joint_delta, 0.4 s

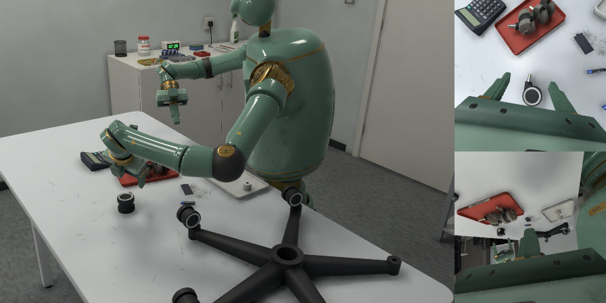R joints 73 42 -68 114 127 -77 -28, 411 -36 147, -26 70 -67, -94 -35 0, 0. L joints 50 60 -35 95 126 -99 118, 509 315 94, 5 -54 -84, -92 31 -25, 78. Torso joints 230. Base. Camera 217 1426 698, 0 -91 -42, -100 -2 3

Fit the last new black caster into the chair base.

R500500500500500500500501 L479533512398609507514500 B500500500
